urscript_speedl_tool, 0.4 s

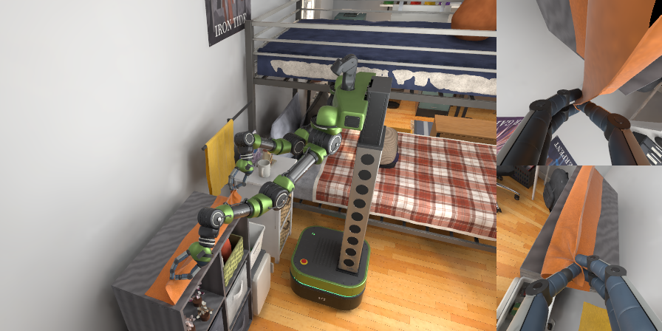R -103 959 1301, -52 65 -55, -80 -60 4, 0, tips 0 -4 144, 12 2 147, -12 3 148. L -287 957 789, -76 40 -52, 62 68 -38, 0, tips 0 2 145, 12 -4 147, -12 -4 147. Camera 1985, -2 54 84, 100 3 0

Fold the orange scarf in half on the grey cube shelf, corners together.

speedl(in_tool([-0.074, 0.017, 0.069, 0.06, -0.03, 0.15]), a=5) # right
rq_move(255) # right
set_thumb([0.000, 0.000, 0.000]) # right
set_index([0.000, 0.000, 0.000]) # right
set_middle([0.000, 0.000, 0.000]) # right
speedl(in_tool([0.074, -0.010, 0.067, -0.02, -0.03, 0.14]), a=5) # left
rq_move(255) # left
set_thumb([0.000, 0.000, 0.000]) # left
set_index([0.000, 0.000, 0.000]) # left
set_middle([0.000, 0.000, 0.000]) # left
